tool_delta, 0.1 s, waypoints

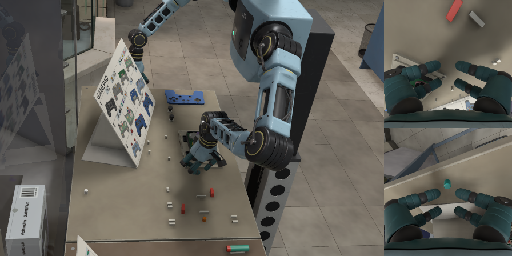R -126 1053 1687, -5 97 -24, 98 0 -20, 22, tips 19 -19 109, 19 19 109, -19 19 109, -19 -19 109. L 145 1027 1196, -11 99 13, -76 0 -65, 22, tips 19 19 109, 19 -19 109, -19 -19 109, -19 19 109. Base. Camera 1069, 7 58 81, 99 -12 0

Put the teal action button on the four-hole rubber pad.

R500500500500500500501t500500500i500500500m500500500r500501501 L589578487495505466499t500500500i500500500m500500500r500500500 B500501500
